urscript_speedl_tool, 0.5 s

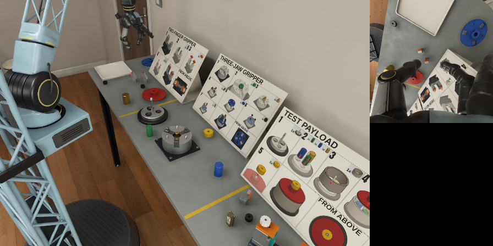R -284 575 1480, 1 100 1, 57 -1 82, 49, tips 0 -37 175, 30 123 159, 0 35 178, -30 125 157. Camera 784, 0 61 79, 100 0 0

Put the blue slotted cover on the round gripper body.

speedl(in_tool([0.104, 0.202, 0.040, 0.01, -0.01, 0.56]), a=5)
rq_move(173)
set_thumb([0.000, 0.000, 0.000])
set_index([0.000, 0.000, 0.000])
set_middle([0.000, 0.000, 0.000])
set_ring([0.000, 0.000, 0.000])
